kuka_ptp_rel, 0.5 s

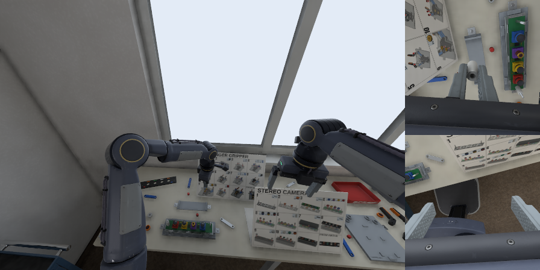R joints -13 8 5 91 -20 88 20, 400 -197 428, 0 0 -100, 0 -100 0, 110. L joints 0 42 24 90 -39 65 -56, 503 107 228, 0 1 -100, -99 10 0, 15. Torso joints 597. Base. Camera 59 21 830, 81 20 -55, 24 -97 0

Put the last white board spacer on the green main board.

R: PTP_REL {A1 0.00, A2 0.06, A3 0.00, A4 -0.04, A5 0.00, A6 0.00, A7 0.00}
L: PTP_REL {A1 -7.38, A2 -0.06, A3 -3.10, A4 19.59, A5 -5.26, A6 -15.05, A7 18.37}
L: GRIP(0.0)
